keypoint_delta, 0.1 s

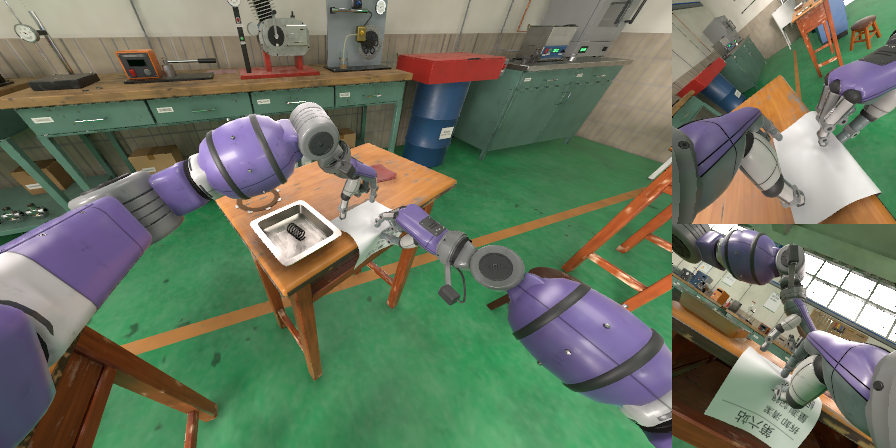R 106 352 369, -46 70 54, -45 -71 54, 3, tips 15 37 122, 15 67 125, 6 43 70, -10 41 63. L 54 324 431, 1 100 1, -76 1 -65, 57, tips 15 2 124, 15 -96 126, 6 -44 74, -10 -41 66. Head 25 42. Camera 1099, 0 66 75, 100 0 0

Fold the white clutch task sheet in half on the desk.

R500502500499498502503505497t500501500i501493499m500500500r500500500 L498509501501501500500501500t500500500i500500499m500500500r500500500 E500500
